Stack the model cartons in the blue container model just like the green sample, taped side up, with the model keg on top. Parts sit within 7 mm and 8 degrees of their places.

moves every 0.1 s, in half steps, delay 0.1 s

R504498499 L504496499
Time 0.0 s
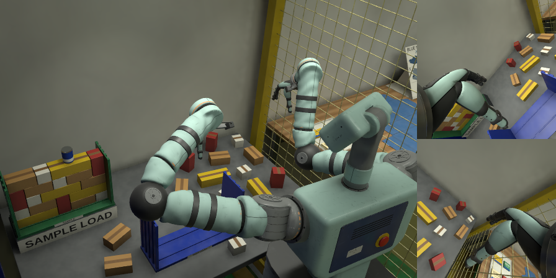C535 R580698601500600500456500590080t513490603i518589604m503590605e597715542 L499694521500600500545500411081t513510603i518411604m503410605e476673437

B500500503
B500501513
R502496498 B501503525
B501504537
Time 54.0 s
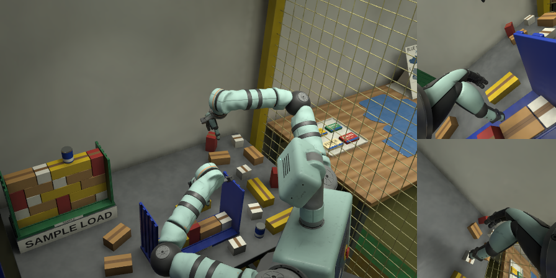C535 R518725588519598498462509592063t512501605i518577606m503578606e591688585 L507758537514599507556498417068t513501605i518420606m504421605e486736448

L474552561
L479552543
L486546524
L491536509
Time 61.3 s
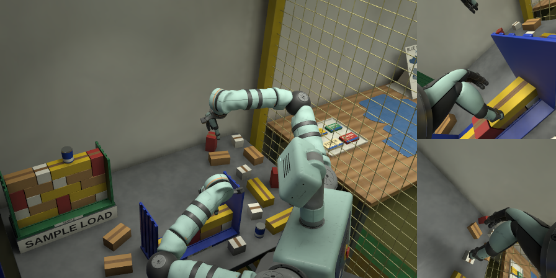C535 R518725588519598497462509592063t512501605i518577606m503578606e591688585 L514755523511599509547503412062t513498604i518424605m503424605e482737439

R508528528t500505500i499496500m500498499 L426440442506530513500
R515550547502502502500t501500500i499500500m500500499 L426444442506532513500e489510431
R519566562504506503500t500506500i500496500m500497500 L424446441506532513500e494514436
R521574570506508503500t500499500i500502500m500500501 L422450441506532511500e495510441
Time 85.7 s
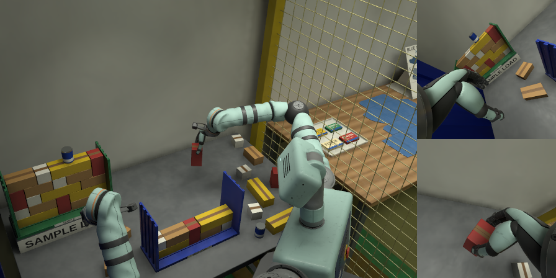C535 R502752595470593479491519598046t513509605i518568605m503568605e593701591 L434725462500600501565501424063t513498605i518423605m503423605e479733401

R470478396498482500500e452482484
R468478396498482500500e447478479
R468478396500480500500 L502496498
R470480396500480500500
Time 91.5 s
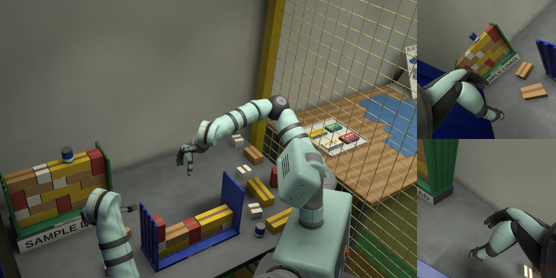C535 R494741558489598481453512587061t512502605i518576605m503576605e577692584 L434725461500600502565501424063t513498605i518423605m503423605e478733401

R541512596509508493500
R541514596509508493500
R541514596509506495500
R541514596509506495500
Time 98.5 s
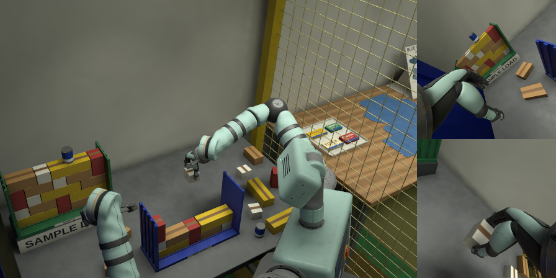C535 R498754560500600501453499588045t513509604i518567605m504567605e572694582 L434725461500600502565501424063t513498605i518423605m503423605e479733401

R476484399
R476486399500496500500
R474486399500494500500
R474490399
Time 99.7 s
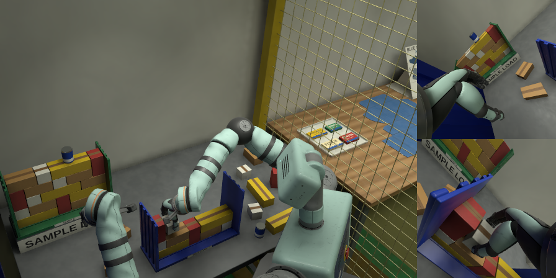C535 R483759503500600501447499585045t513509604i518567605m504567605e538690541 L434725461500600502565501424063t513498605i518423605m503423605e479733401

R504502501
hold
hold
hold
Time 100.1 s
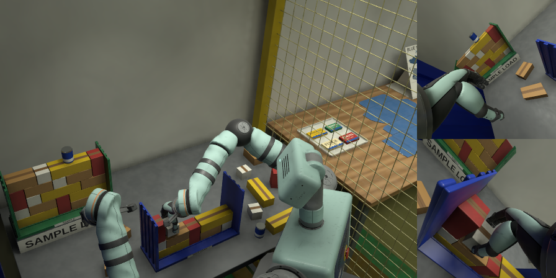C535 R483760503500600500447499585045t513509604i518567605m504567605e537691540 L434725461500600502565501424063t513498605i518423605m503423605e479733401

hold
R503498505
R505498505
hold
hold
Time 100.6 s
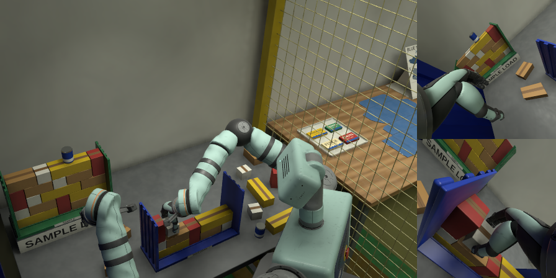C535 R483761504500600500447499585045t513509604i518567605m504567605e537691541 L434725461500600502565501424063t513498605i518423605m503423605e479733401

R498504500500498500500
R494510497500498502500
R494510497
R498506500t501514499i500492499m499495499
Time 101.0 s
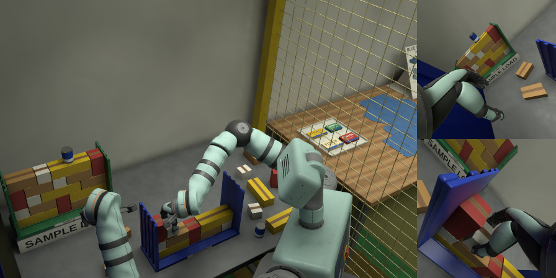C535 R482762503499600500446499584045t513509604i518567605m504567605e536692540 L434725461500600502565501424063t513498605i518423605m503423605e479733401

R502502500t500505500i500497500m500498500
R504500501t500499500i500501500m500501500
Rt500499500m501502500
Rt500498500i500502500m500502500
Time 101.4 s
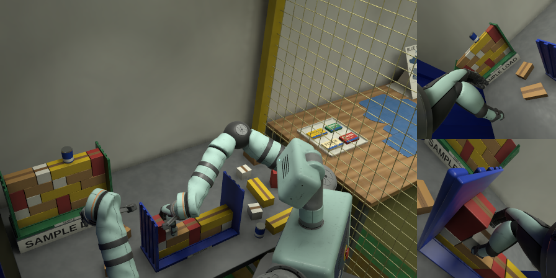C535 R481764503499600500446499584047t512508604i518567605m503568605e536693540 L434725461500600502565501424063t513498605i518423605m503423605e479733401

Rt500498500i500502500m500502500
Rt500495500i500506500m500506500
Rt500495500i500507500m500507500
hold
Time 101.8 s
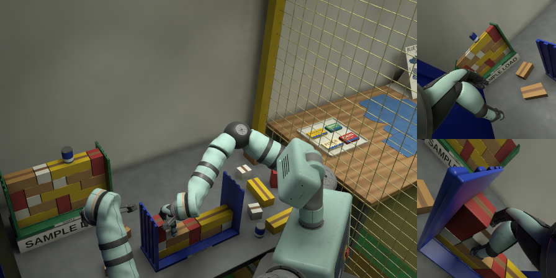C535 R481764503499600500446499584057t512504605i518573605m504573605e536694540 L434725461500600502565501424063t513498605i518423605m503423605e479733401

R502494500t500499500i500502500m500502500
R502472500t500499500i499502500m500502500
R504442503
R512422514
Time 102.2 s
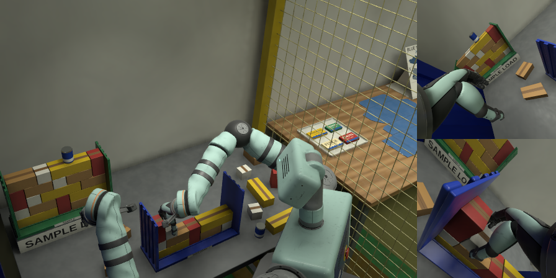C535 R481760503499600500446499584061t512502604i518576605m504576605e536692540 L434725461500600502565501424063t513498605i518423605m503423605e479733401

R521414532e535460532
R534422556e544466552
R545440576e556472570
R553460587e561484576
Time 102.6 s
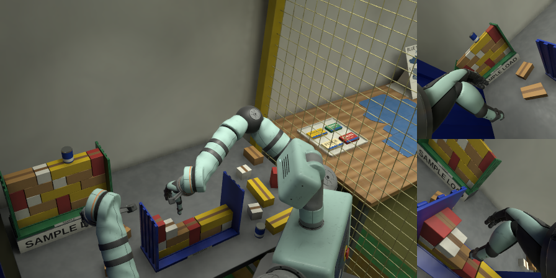C535 R486743512498600500446499584063t512501604i517577605m504577605e544683547 L434725461500600502565501424063t513498605i518423605m503423605e479733401

R558478594498502498500e564496579
R560492595499508496500e565506575
R560500597499516496500
R558504594497524495500
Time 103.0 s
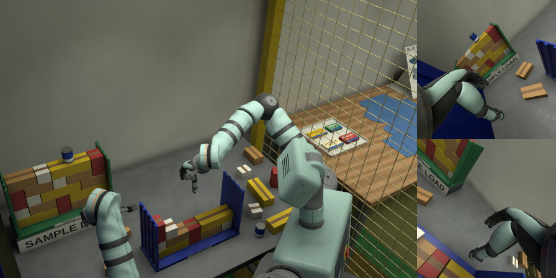C535 R498739533499600499450501586063t512501604i517577605m504577605e559680565 L434725461500600502565501424063t513498605i518423605m503423605e479733401

R558506592495532493500
R557508590493536491500
R553510585493536491500
R550510583493538493500
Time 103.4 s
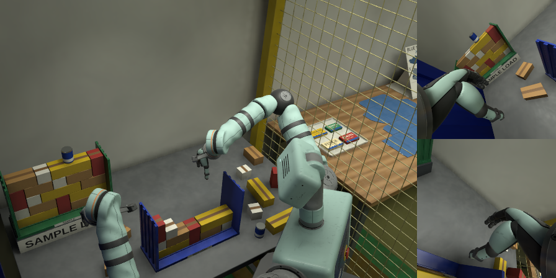C535 R510741553503600493471507596063t512501604i517577605m504577605e574682576 L434725461500600502565501424063t513498605i518423605m503423605e479733401

R550510583493538493500
R552512581495538491500
R554512581495538491500
R552512581493538493500
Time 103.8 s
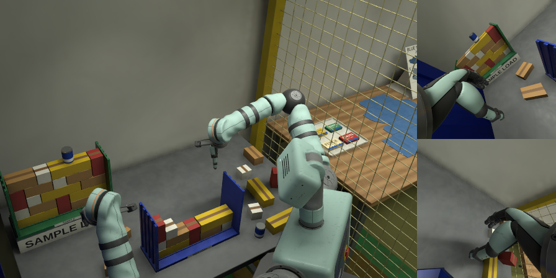C535 R522744573505599486503514599063t512501604i517577605m504577605e588685583 L434725461500600502565501424063t513498605i518423605m503423605e478733401

R552514581493538493500
R552516581495538491500
R552516581495538491500
R552516579493538493500
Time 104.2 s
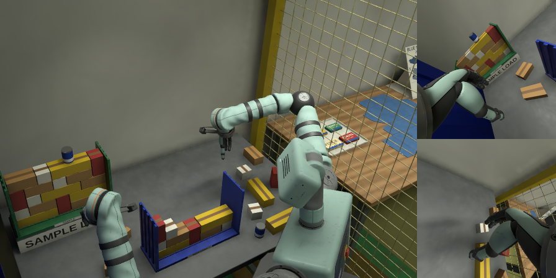C535 R531747589506598479529518594063t512501604i517577605m504577605e595688586 L434725461500600502565501424063t513498605i518423605m503423605e479733401

R552516579495536493500
R555518578495536493500
R555520578495536493500
R555522578495538493500
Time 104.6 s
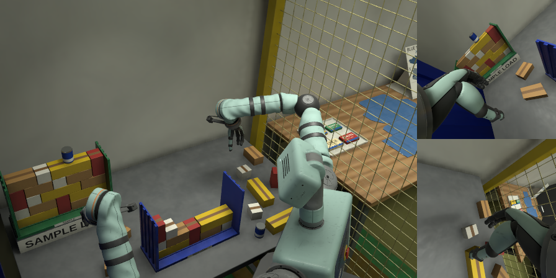C535 R542751606504596472555521581063t512501604i517577605m504577605e601692588 L434725462500600502565501424063t513498605i518423605m503423605e478733401

R555524576495538491500
R555530572493536491500
R555534572495536493500
R558542570497534495500
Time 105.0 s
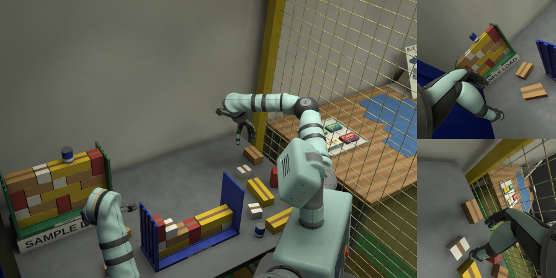C535 R554758623501594466576521561063t512501604i517577605m504577605e602696590 L434725462500600502565501424063t513498605i518423605m503423605e478733401

R560552566497528495500
R552558555499520496500
R538558542501512496500
R524550526500506498500
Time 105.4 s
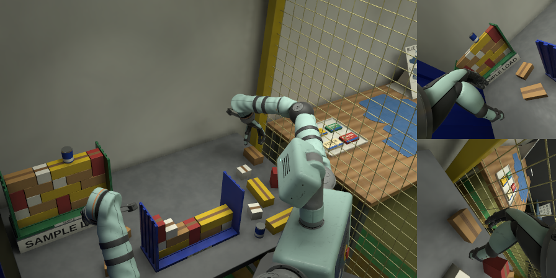C535 R565770637497593463587520544063t512501604i517577605m504577605e599703592 L434725462500600501565501424063t513498605i518423605m503423605e478733401

R513538510
R506522503
R504506499502500500500
hold
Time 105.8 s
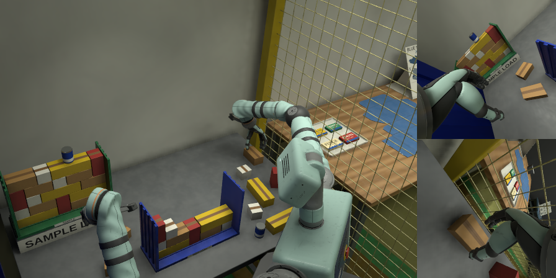C535 R567778640497593463588520543063t512501604i517577605m504577605e596707593 L434725462500600501565501424063t513498605i518423605m503423605e478733401

hold
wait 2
R499496496
R499494494
hold
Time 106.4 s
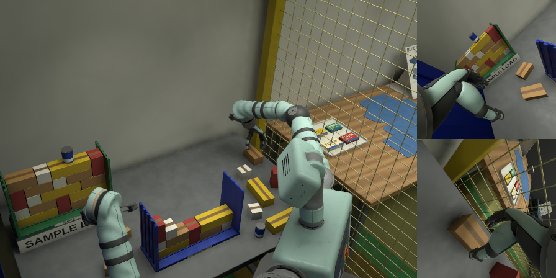C535 R567778640497593463588520543063t512501604i517577605m504577605e596707593 L434725462500600501565501424063t513498605i518423605m503423605e478733401

R501496496
hold
hold
R503512496
R503530496t500503500i500498500m500497500
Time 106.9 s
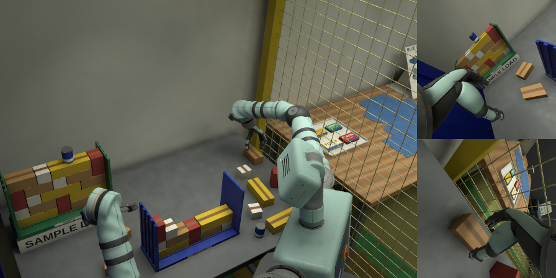C535 R567778639497593463588520543063t512501604i517577605m504577605e596707593 L434725462500600501565501424063t513498605i518423605m503423605e478733401

R500534498t500508500i500492500m500492500
R500532498t500512500i500489500m500488500
R503522496t500512500i500489500m500488500
R503512496t500506500i500492500m500491500
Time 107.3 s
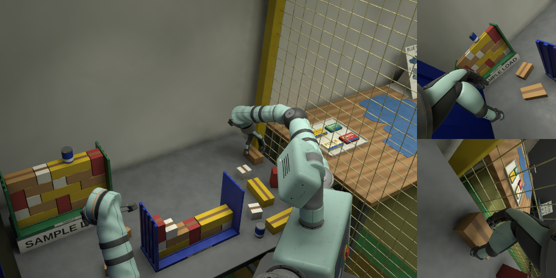C535 R567786639497593463588520543050t512507605i517570605m504570606e594711594 L434725462500600501565501424063t513498605i518423605m503423605e478733401

Rt501505500i500498500m500500499
R500502498t501513499i500496499m500499499
Rt502519498i500493499m500498499
Ri500492499m500496499
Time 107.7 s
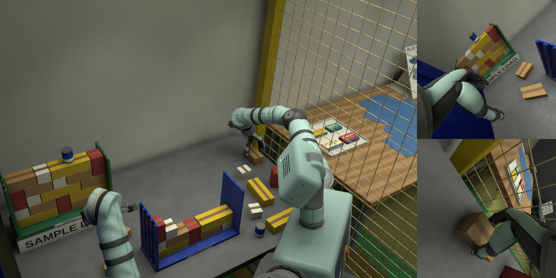C535 R567787639497593463588520543048t512508605i517568605m503568605e594711594 L434725461500600502565501424063t513498605i518423605m503423605e478733401

R501494496t502518498i500489499m500493499
R499468496
R493440491
R478422470500494500500
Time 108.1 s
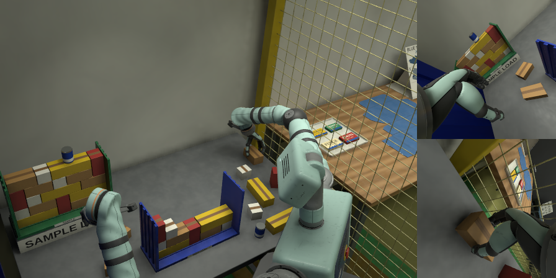C535 R566783639497593463588520543046t513509605i517568605m503568605e596708593 L434725462500600501565501424063t513498605i518423605m503423605e478733401

R459416451500486500500
R445422439500478500500
R436434431498472500500
R434446429498466500500
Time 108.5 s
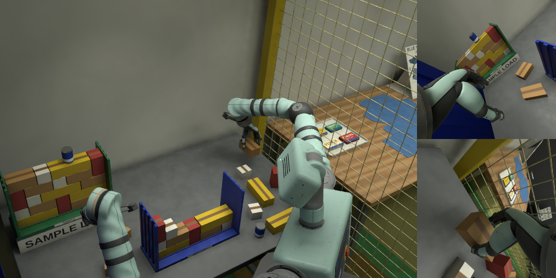C535 R559769630500593464583520552046t513509605i517568605m503568605e598702592 L434725461500600501565501424063t513498605i518423605m503423605e478733401

R434454429498462500500
R437458427498462500500
R437460423500462500500
R438462421500462500500
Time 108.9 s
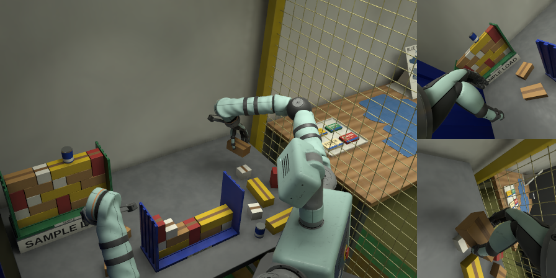C535 R543758613512593466563520575046t513509605i517568605m503568605e593694588 L434725462500600501565501424063t513498605i518423605m503423605e478733401

R440466422498462500500
R440468420498462500500
R442470420500462500500t500518498
R444472418500462500500
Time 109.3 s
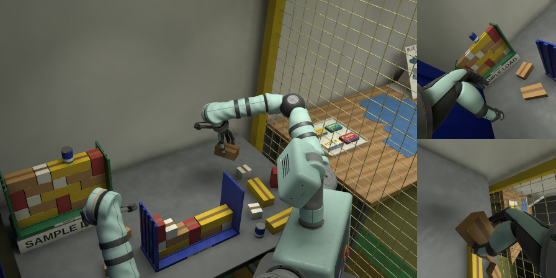C535 R531752597520593470542519589046t513509605i517568605m503568605e586690585 L434725462500600501565501424063t513498605i518423605m503423605e478733401

R444472416498464500500
R444474416498464500500
R447476415498462502500
R451480413498462502500
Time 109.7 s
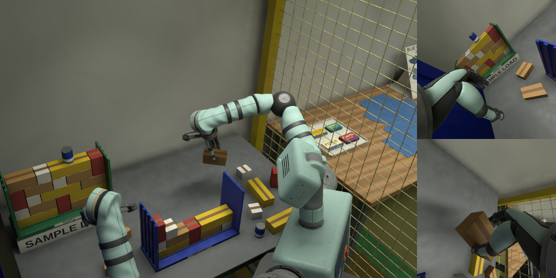C535 R519746579529593477515519597046t513510605i517568605m503568605e576686579 L434725461500600501565501424063t513498605i518423605m503423605e478733401

R455484412500462500500e446498469
R462488407500462502500
R475496403498464502500
R495506404498466500500
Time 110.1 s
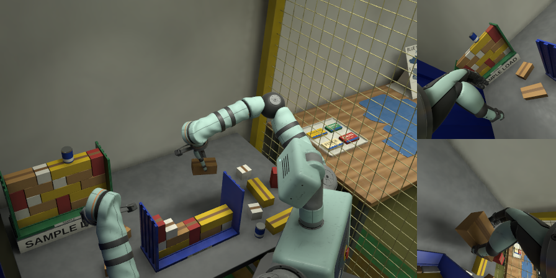C535 R508743559534593487485519597046t513510605i517568605m503568605e565683572 L434725461500600502565501424063t513498605i518423605m503423605e479733401

R516518409500466500500
R541534419500470502500e485510496
R558544430498476502500e491514505
R557546446498484500500e488514500
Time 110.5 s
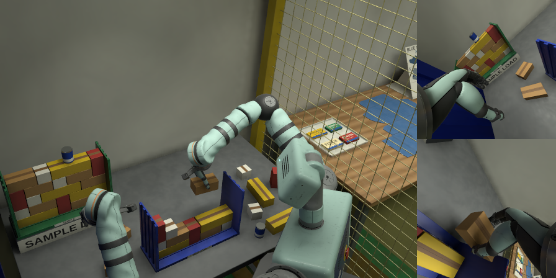C535 R511748539536593496461519590046t513510605i517568605m503568605e560683567 L434725461500600502565501424063t513498605i518423605m503423605e479733401

R549546459498492500500
R533540471
R519532485498500500500
R511518494
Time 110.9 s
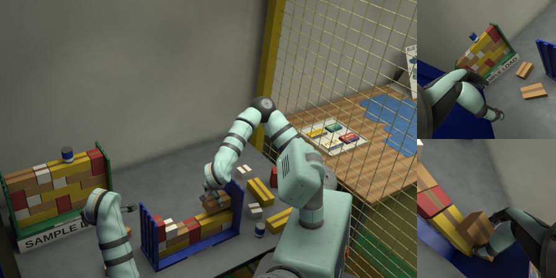C535 R522758530536593499454519586046t512510605i517568605m503568605e557685566 L434725461500600502565501424063t513498605i518423605m503423605e478733401

hold
hold
hold
hold
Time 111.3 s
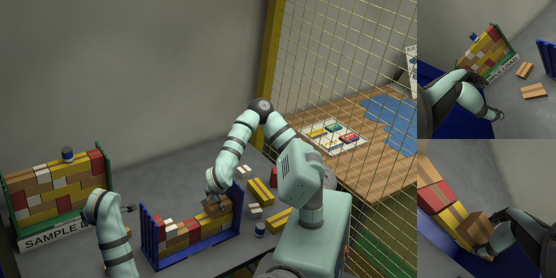C535 R523761529536593498454520586046t512510605i517568605m503568605e556686566 L434725461500600502565501424063t513498605i518423605m503423605e478733401

hold
R504498503
hold
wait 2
R509504506502496502500
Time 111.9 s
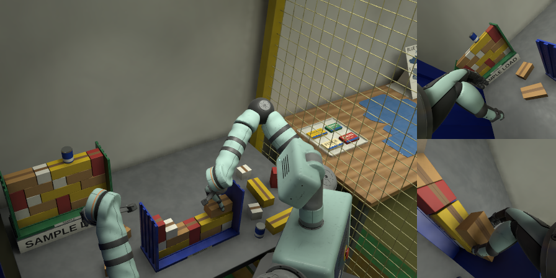C535 R523761529537593498454520586046t512510605i517568605m503568605e556686567 L434725461500600502565501424063t513498605i518423605m503423605e478733401

R515510510504494503500
R513510508
R507508505t500513498i500492499m501495499
R504504503t500504500i500497500m500498500
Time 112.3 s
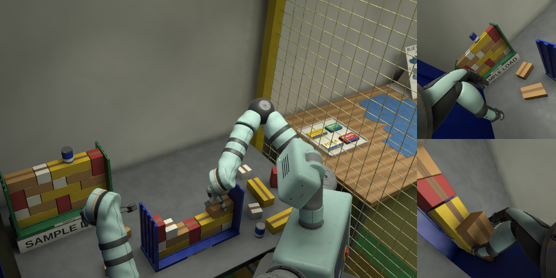C535 R525764531535593501451518585046t513510605i517568605m503568605e557687568 L434725461500600502565501424063t513498605i518423605m503423605e478733401

R504502501t500499500i500501500m500501500
Rt500499500i500502500
Rt500499500i500502500m500502500
Rt500498500i500502500m500503500
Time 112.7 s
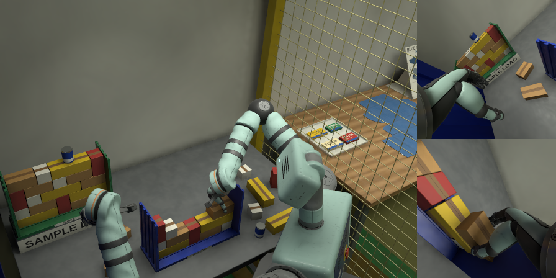C535 R525764531536593501451518585050t513507605i518570605m504570605e557688568 L434725461500600502565501424063t513498605i518423605m503423605e478733401

Rt500495500i500505500m500506500
Rt500494500i500506500m500507500
Rm500505500
Ri500503500
R502484500t500499500
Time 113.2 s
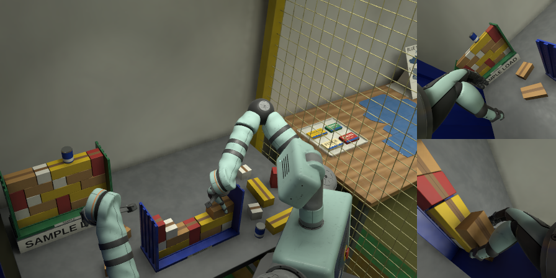C535 R525764531536593501451518585062t513502605i518576605m503577605e557688568 L434725461500600502565501424063t513498605i518423605m503423605e478733401

R502458500
R498432500500496500500e524470500
R488412496500488500500e527468498
R480406499500478500500
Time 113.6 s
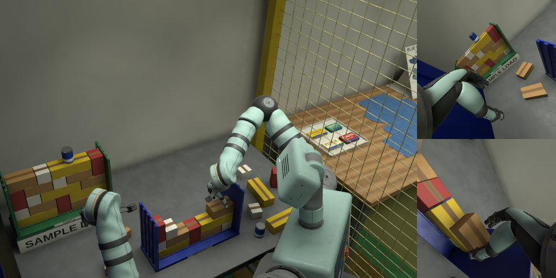C535 R524756531535594501450518585063t513501605i518577605m504577605e560683568 L434725461500600502565501424063t513498605i518423605m503423605e479733401

R474412508500470500500
R472422522500466500500
R475436543500464498500
R480448560500464498500
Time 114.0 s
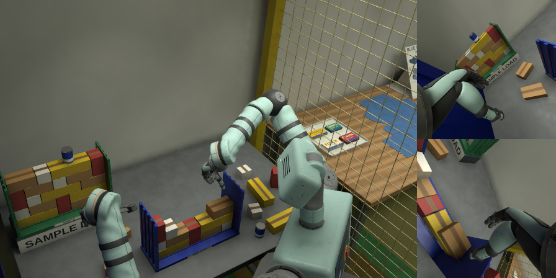C535 R518737533534594508433518572063t513501605i518577605m504577605e567678569 L434725461500600502565501424063t513498605i518423605m503423605e479733401

R486460573500464500500
R489470579502464500500e536552552
R491478582502466500500
R492484578500468500500
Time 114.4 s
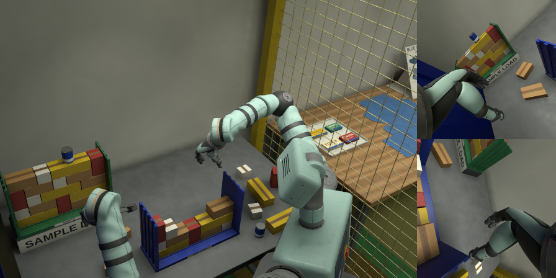C535 R514728548532593517416519551063t513501605i518577605m503577605e575686579 L434725461500600502565501424063t513498605i518423605m503423605e479733401

R493488572500474500500
R494490562502482500500
R496492548
R499494530502496500500
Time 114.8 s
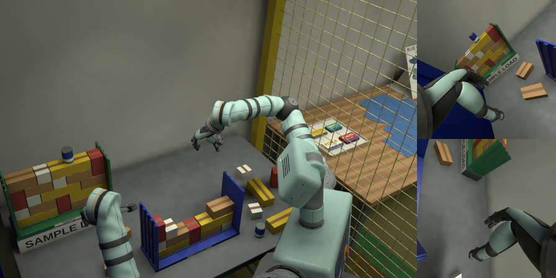C535 R511725565528593523408519533063t513501605i518577605m504577605e582695586 L434725462500600502565501424063t513498605i518423605m503423605e479733401

hold
R502498500
hold
hold
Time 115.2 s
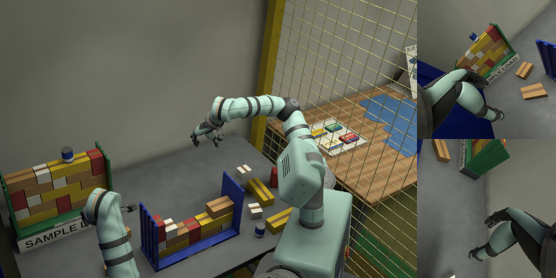C535 R511725569527593525407519532063t513501605i518577605m504577605e584696587 L434725461500600502565501424063t513498605i518423605m503423605e479733401

hold
hold
R503496496
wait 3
B500502497
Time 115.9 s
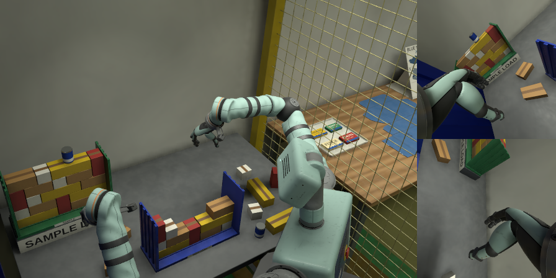C535 R511725569527593525407519532063t513501605i518577605m504577605e584696587 L434725461500600502565501424063t513498605i518423605m503423605e479733401

B499508489
B498517476
B498526462
R500494490500500500500 B498534450
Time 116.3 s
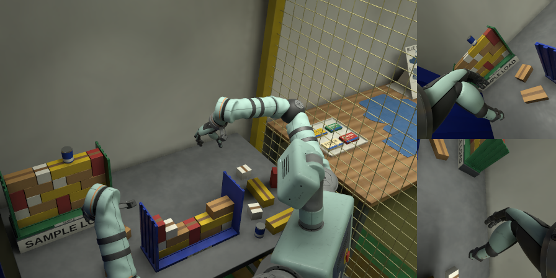C535 R517725569529593522410519538063t513501605i518577605m503577605e590696581 L433725467500600501560501420063t513498605i518423605m503423605e472733403

B497541441
B497546434
B497549429
B497550428
